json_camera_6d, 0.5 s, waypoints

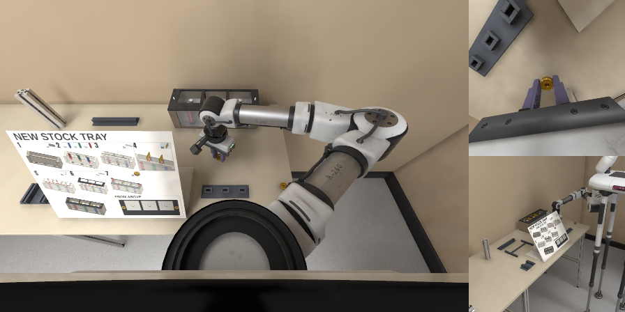R -57 2 673, 0 54 84, -87 -42 27, 24. Base. Head 0 57. Camera 613, 0 -54 -84
{"arm": {"position": [-0.057, 0.002, 0.673], "rotation": [-0.500, 0.726, -0.473, -0.866, -0.420, 0.270], "gripper": 0.024}, "base": [0.000, 0.000, 0.000], "head": [0.000, 1.001]}

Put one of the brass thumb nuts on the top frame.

{"arm": {"position": [-0.067, -0.062, 0.550], "rotation": [-0.504, 0.726, -0.469, -0.864, -0.426, 0.270], "gripper": 0.000}, "base": [0.000, 0.000, 0.000], "head": [0.001, 1.000]}
